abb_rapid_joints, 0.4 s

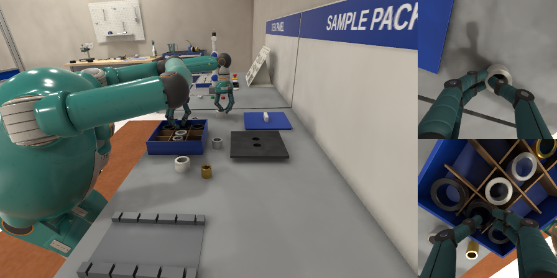R joints 121 24 -71 90 97 -96 -118, 420 98 907, -3 -2 -100, -86 -50 4, 17, tips 0 -18 145, 12 16 146, -12 17 147. L joints 108 55 -65 58 -92 96 -148, 655 267 888, 0 0 -100, -100 -8 0, 0, tips 0 9 144, 12 -6 146, -12 -8 146. Torso joints 380. Base. Camera 412 -782 1247, 13 89 -43, 98 -17 -5
T_ROB_R: MoveAbsJ [121.1,24.3,-70.5,89.5,96.9,-96.0,-118.3], vmax, fine, tool0;
T_ROB_R: g_MoveTo 16.9;
T_ROB_R: Set_thumb [0.0,-17.6,145.2];
T_ROB_R: Set_index [11.5,16.2,146.2];
T_ROB_R: Set_middle [-11.5,16.6,146.8];
T_ROB_L: MoveAbsJ [107.5,55.1,-65.2,58.5,-92.0,96.4,-147.8], vmax, fine, tool0;
T_ROB_L: g_MoveTo 0.0;
T_ROB_L: Set_thumb [0.0,9.0,144.5];
T_ROB_L: Set_index [11.5,-6.4,146.1];
T_ROB_L: Set_middle [-11.5,-7.8,146.5];
Set_torso [379.9];
Set_base [0.0,0.0,0.0];

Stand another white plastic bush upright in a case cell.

T_ROB_R: MoveAbsJ [121.8,35.9,-66.9,101.0,101.5,-98.5,-106.1], vmax, fine, tool0;
T_ROB_R: g_MoveTo 17.1;
T_ROB_R: Set_thumb [0.0,-18.1,145.2];
T_ROB_R: Set_index [11.5,16.3,146.2];
T_ROB_R: Set_middle [-11.5,16.5,146.7];
T_ROB_L: MoveAbsJ [111.4,56.5,-64.2,60.6,-90.5,100.8,-146.7], vmax, fine, tool0;
T_ROB_L: Set_thumb [0.0,-14.7,130.6];
T_ROB_L: Set_index [11.5,11.0,137.1];
T_ROB_L: Set_middle [-11.5,11.3,136.7];
Set_base [0.0,0.1,0.0];
